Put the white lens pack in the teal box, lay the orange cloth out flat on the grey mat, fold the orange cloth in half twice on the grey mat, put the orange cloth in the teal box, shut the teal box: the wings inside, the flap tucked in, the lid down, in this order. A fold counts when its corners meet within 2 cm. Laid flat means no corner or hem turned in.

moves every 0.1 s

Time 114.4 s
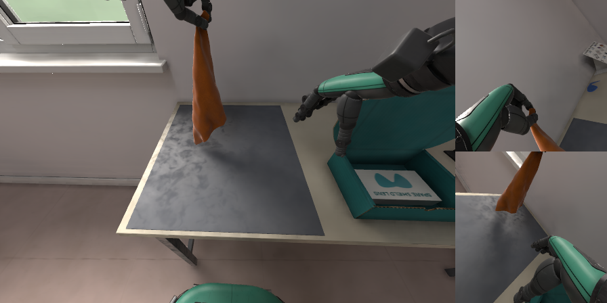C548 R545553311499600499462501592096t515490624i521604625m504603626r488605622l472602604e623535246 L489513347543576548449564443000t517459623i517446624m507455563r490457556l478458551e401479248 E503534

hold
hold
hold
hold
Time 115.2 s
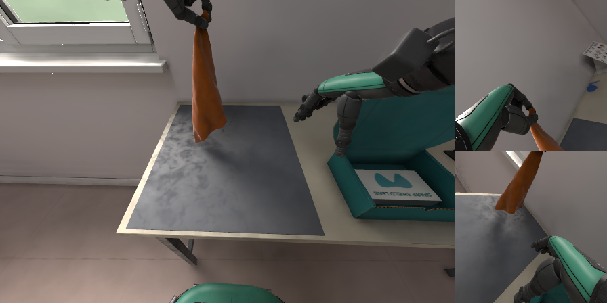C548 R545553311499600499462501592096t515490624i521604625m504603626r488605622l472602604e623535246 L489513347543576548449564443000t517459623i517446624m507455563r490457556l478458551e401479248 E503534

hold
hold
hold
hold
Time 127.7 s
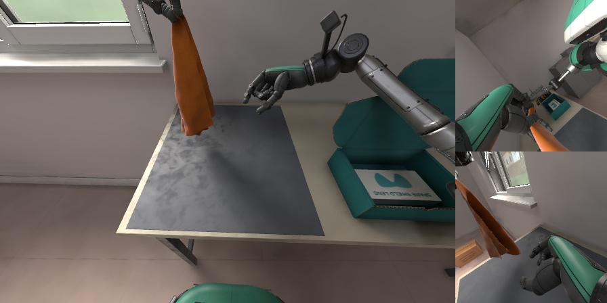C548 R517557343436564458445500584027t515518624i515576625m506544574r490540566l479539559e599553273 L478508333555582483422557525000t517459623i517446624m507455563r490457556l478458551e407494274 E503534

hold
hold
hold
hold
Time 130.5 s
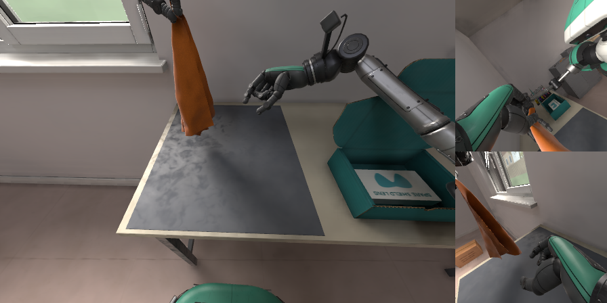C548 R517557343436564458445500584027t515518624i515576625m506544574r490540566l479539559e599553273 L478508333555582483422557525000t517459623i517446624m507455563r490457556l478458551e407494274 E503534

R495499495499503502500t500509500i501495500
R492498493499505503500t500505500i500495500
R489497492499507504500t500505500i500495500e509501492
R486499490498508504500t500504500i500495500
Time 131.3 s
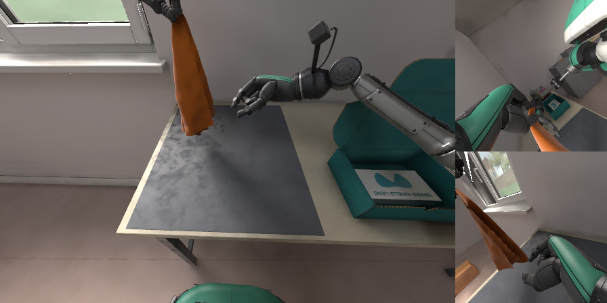C548 R505556337421554471465499594011t515528624i516565625m506543574r490540566l479539559e605556266 L478508333555582483422557525000t518459623i517446624m507455563r490457556l478458551e407494274 E503534

R481499490498510506500t499500500i499500500m500500501
R482501491498508505500m500500501
R483502492498506503500
R482505494499503502500t500499500
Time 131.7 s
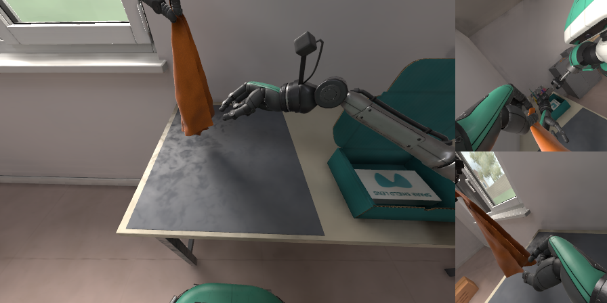C548 R497556333414547479477500597010t515529624i515565625m506543574r490540566l479539559e606557265 L478508333555582483422557525000t518459623i517446624m507455563r490457556l478458551e407494274 E503534

R482507496
R484509497
R487508498e495501505
R490507499
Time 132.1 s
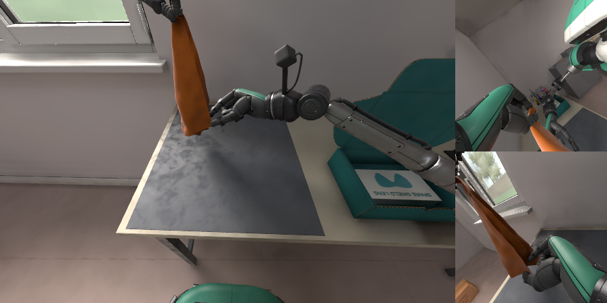C548 R490560332414546480477500597011t515528624i515565625m506543574r490540566l479539559e603558267 L478508333555582483422557525000t518459623i517446624m507455563r490457556l478458551e407494273 E503534

R493505499
R496504499
hold
hold
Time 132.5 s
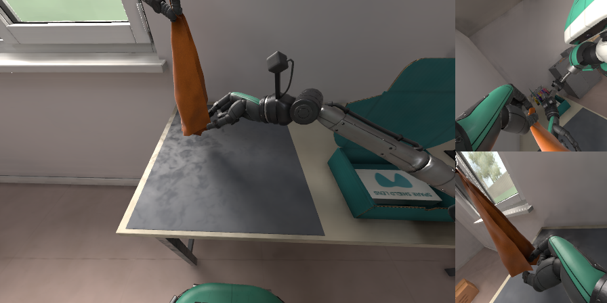C548 R488561332414546480477500597011t515528624i515565625m506543574r490540566l479539559e602559268 L478508333555582483422557525000t518459623i517446624m507455563r490457556l478458551e407494273 E503534

hold
hold
hold
hold
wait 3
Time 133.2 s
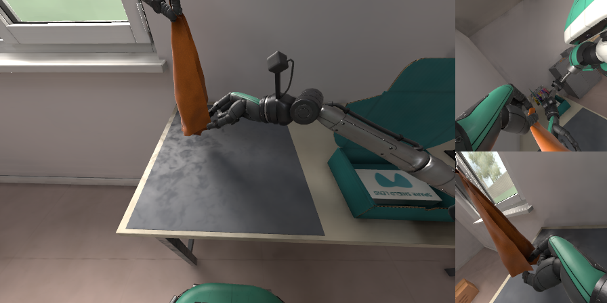C548 R488561332414546480477500597011t515528624i515565625m506543574r490540566l479539559e602559268 L478508333555582483422557525000t518459623i517446624m507455563r490457556l478458551e407494273 E503534

hold
hold
hold
hold
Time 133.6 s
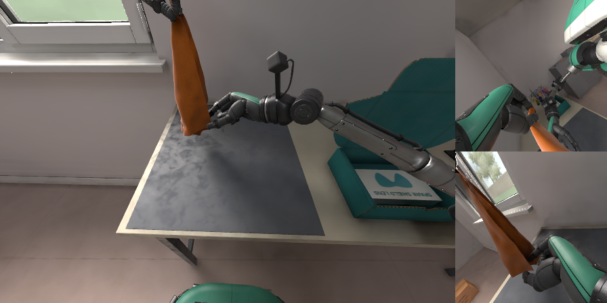C548 R488561332414546480477500597011t515528624i515565625m506543574r490540566l479539559e602559268 L478508333555582483422557525000t517459623i517446624m507455563r490457556l478458551e407494273 E503534

hold
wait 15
Rt500502500i500498500
Rt500504500i500496500
hold
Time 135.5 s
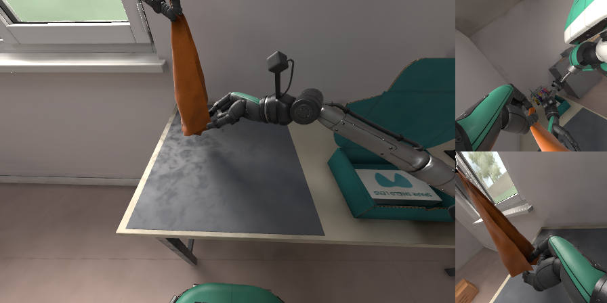C548 R488561332414546480477500597009t515530624i515564625m506543574r490540566l479539559e602559268 L478508333555582483422557525000t518459623i517446624m507455563r490457556l478458551e407494273 E503534

Rt500504500i500496500
Rt500503500i500496500
Rt500503500i500496500
Rt500503500i501495500
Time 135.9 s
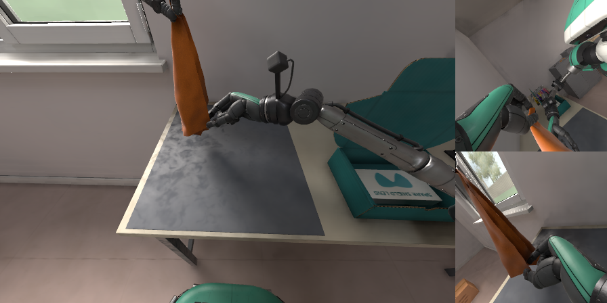C548 R488561332414546480477500597002t515534624i516559625m506543574r490540566l479539559e602559268 L478508333555582483422557525000t517459623i517446624m507455563r490457556l478458551e407494273 E503534

Rt500503500i501495500
Rt500503500i501495500
Rt500503500i500495500
Rt500504500i500495499
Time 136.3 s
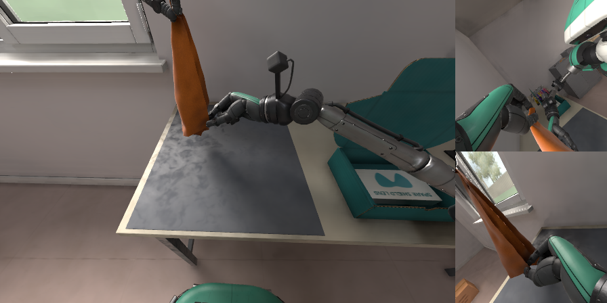C548 R488561332414546480477500597000t515538624i517553626m506543574r490540566l479539559e602559268 L478508333555582483422557525000t517459623i517446624m507455563r490457556l478458551e407494273 E503534

Ri501495499
Rt500505500i501495498
Rt500505500
Rt500507500
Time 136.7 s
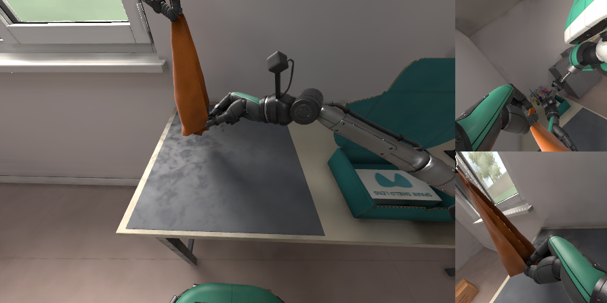C548 R488561332414546480477500597000t515538625i517552626m506543574r490540566l479539559e602559268 L478508333555582483422557525000t518459623i517446624m507455563r490457556l478458551e407494273 E503534

Rt501510497i501492498m500500499
Rt503523490i504478491m500500497r500500497l500501498
Rt505535481i507465481l500500497
Rt506538479i508464478m500500497r500500497
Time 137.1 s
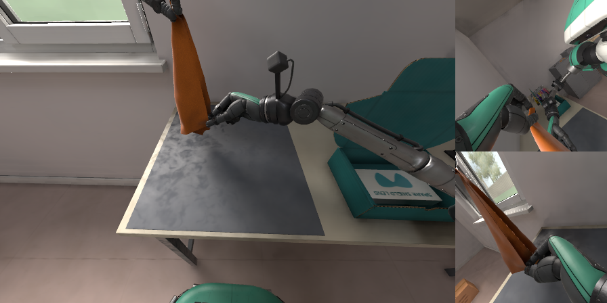C548 R488561332414546480477500597000t513540625i517550625m506544572r490540564l479539558e602559268 L478508333555582483422557525000t518459623i517446624m507455563r490457556l478458551e407494273 E503534

Ri508465478m500500497r500500497l501501498
Rt507537480m500500497r500500497l501501498
Rm500500497l501501498
Rt507537480m500500497r500500497l500500498
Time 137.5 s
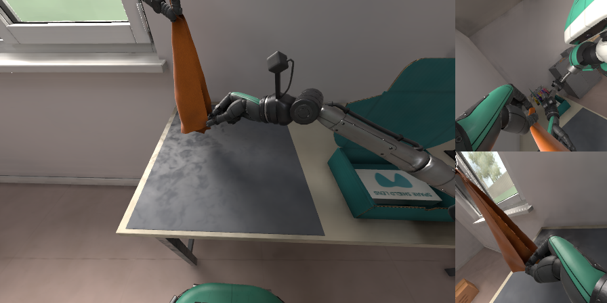C548 R488561332414546480477500597000t513541625i517549625m506544568r490540561l479540555e602559268 L478508333555582483422557525000t517459623i517446624m507455563r490457556l478458551e407494273 E503534

Rm500500497l500500498
Rm500500497r500501497l500500498
Rm500500497l500501498
Rr500501498
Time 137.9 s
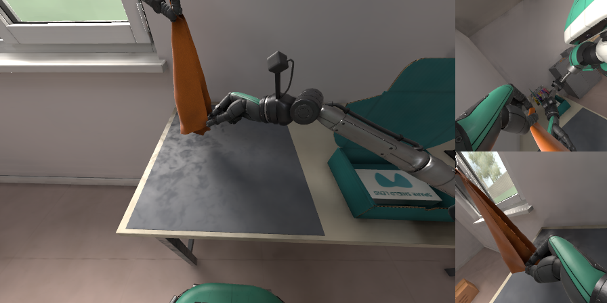C548 R488561332414546480477500597000t513541625i517549625m506544565r490541558l479540552e602559268 L478508333555582483422557525000t517459623i517446624m507455563r490457556l478458551e407494273 E503534

Rm500501498r500501499l500501499
Rr500501499l500501499
Rm500501499r500501499
Rr499501499
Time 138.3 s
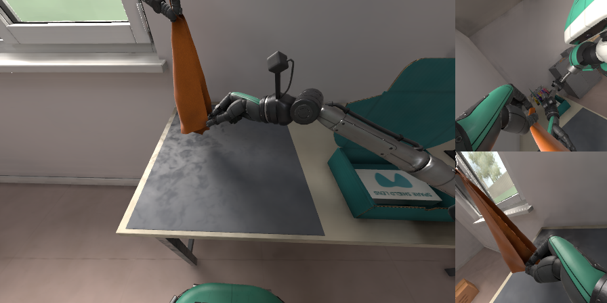C548 R488561332414546480477500597000t513541624i517549625m506545563r490542556l478542551e602559268 L478508333555582483422557525000t517459623i517446624m507455563r490457556l478458551e407494273 E503534

Rr499501499
hold
hold
hold
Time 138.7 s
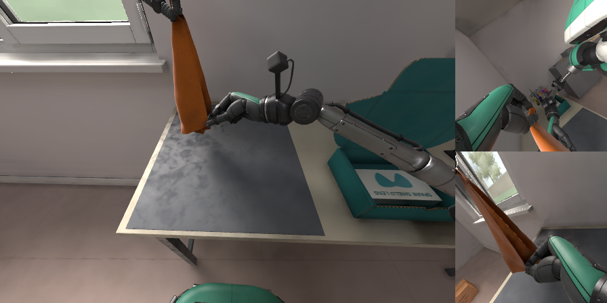C548 R488561332414546480477500597000t513541624i517549625m506545563r489543556l478542551e602559268 L478508333555582483422557525000t517459623i517446624m507455563r490457556l478458551e407494273 E503534

hold
hold
hold
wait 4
R503498500501501499500 L500499500500498500500
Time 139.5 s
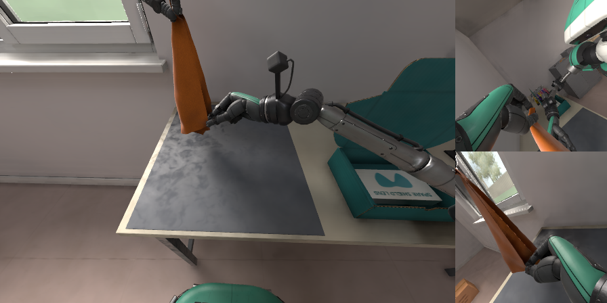C548 R488561332414547480477500597000t513541625i517549625m506545563r489543556l478542551e602559268 L478508333555582483422557525000t517459623i517446624m507455563r490457556l478458551e407494273 E503534

R506497501502501498500 L500499501500496500500
R509495502503501496500 L499499501500494500500
R511495503503501495500 L499500502500493500500
R514493504504501495500 L499500503500491500500
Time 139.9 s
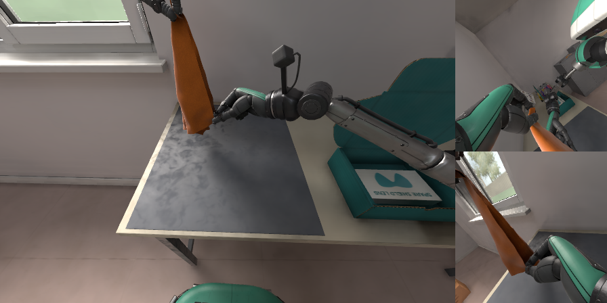C548 R493560333416552484479497598000t513541624i517549625m506545563r489543556l478542551e604557267 L478508334556582488420557517000t517459623i517446623m507455563r490457556l478458551e405494271 E503534

R516492504505501494500 L500501504500489501500
R516491503506501493500 L499500504500488501500
R515491502506502493500 L500500503500488501500
R515490503506502493500 L499501504500488500500
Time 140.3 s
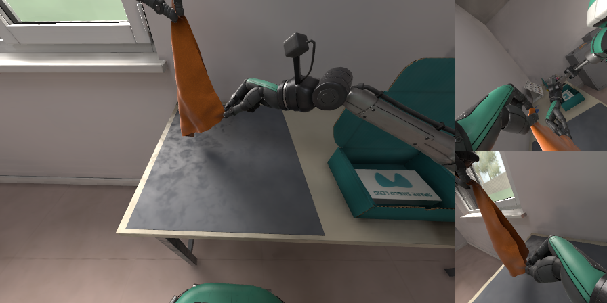C548 R500556335422562491481490598000t513541624i517549625m506545563r489543556l478542551e607553265 L478508336556583498417556502000t517459623i517446623m507455563r490457556l478458551e400492266 E503534

R514491504505501493500 L499501504500489500500
R513492503505501494500 L498502503500490501500
R510494502504501494500 L499501502500492501500
R508494501503501496500 L499501502500494500500
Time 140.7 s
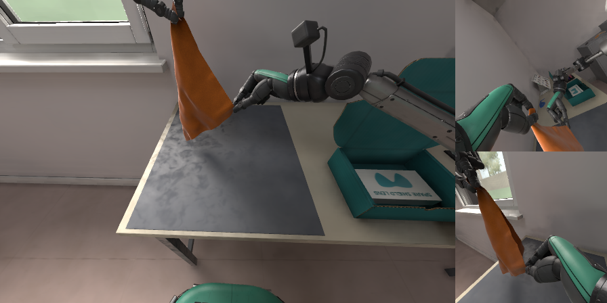C548 R505553336428569497481485597000t512541624i517549625m506545563r489543556l478542551e609549264 L477509338555583505417555490000t517459623i517446623m507455563r490457556l478458551e397491261 E503534

R507495501502501497500 L500501501500495500500
L500501500
R501499500
hold
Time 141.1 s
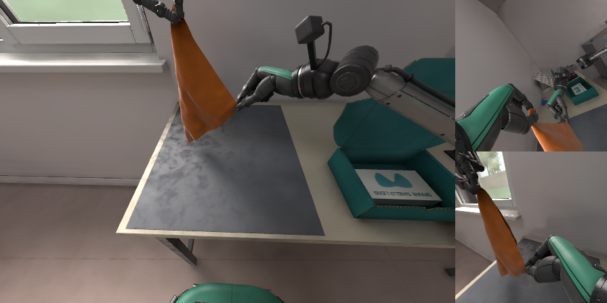C548 R507552337429570498482484597000t512541624i517549625m506545563r489543556l478542551e610548264 L477510338555583507418555487000t517459623i517446623m507455563r490457556l478458551e396491260 E503534

hold
hold
hold
hold
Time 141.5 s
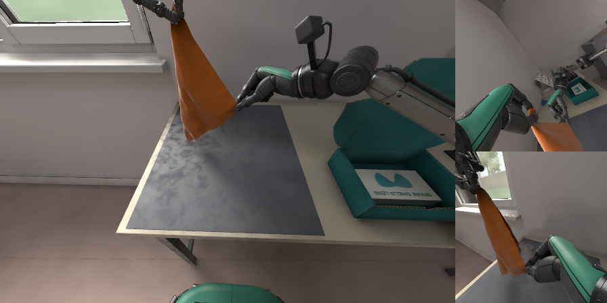C548 R507552337429570498482484597000t512541624i517549625m506545563r489543556l478542551e610548264 L477510338555583507418555488000t517459623i517446623m507455563r490457556l478458551e396491260 E503534

hold
hold
R502497503502499499500 L499500504500499500500
R504495506503499497500 L499501508500497501500
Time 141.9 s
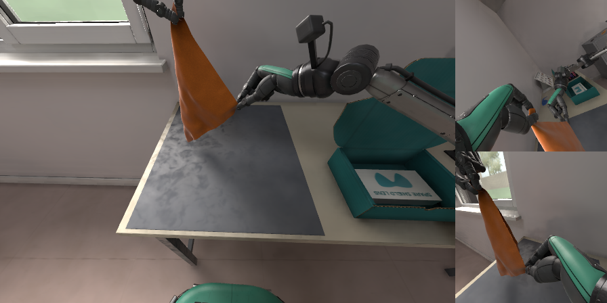C548 R507552338430571499481483597000t512541624i517549625m506545563r489543556l478542551e610548264 L477510340555583508418555487000t517459623i517446623m507455563r490457556l478458551e397491260 E503534

R507494510504498496500 L498502512500496502500
R509492513505497495500 L497503515500495502500
R510490517506497494500 L496504518499493502500
R510488519507496493500e496490507 L495505521499492502500
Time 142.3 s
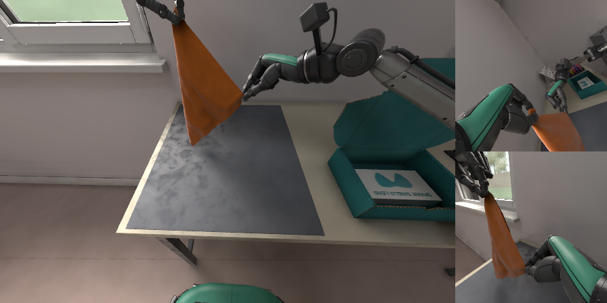C548 R511549344436577501475477594000t512541624i517549625m506545563r489543556l478542551e609546266 L475511347551585511418552479000t517458623i517446623m507455563r490457556l478458551e399490262 E503534

R510488520508496493500 L495506522499492502500
R509488521508496492500 L495506522500492502500
R509488521508496492500 L495507522500492502500
R508487521509496492500 L496508522500492502500e506503509
